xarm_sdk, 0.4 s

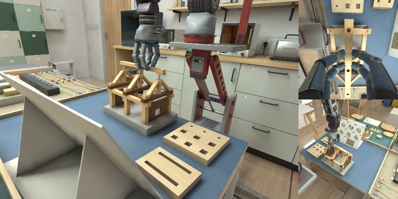R 593 6 232, 0 0 -100, 100 0 0, 11, tips 19 -13 146, 18 15 146, -18 13 146, -18 -14 146. Base. Camera 1093 470 356, -70 -62 -36, -67 74 3
arm.set_servo_cartesian([592.7, 5.7, 232.4, -179.8, 0.1, 90.2])
arm.set_gripper_position(76)
arm.move_thumb(18.7, -12.7, 145.7)
arm.move_index(18.4, 14.6, 145.6)
arm.move_middle(-18.4, 13.1, 146.1)
arm.move_ring(-18.4, -14.3, 145.5)
base.move(0.0, 0.0, 0.0)

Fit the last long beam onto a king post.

arm.set_servo_cartesian([593.1, 3.5, 229.1, -179.8, 0.1, 90.2])
arm.set_gripper_position(3)
arm.move_thumb(18.5, 12.4, 132.4)
arm.move_index(18.4, -20.4, 124.6)
arm.move_middle(-18.4, -23.2, 124.3)
arm.move_ring(-18.4, 20.6, 125.1)
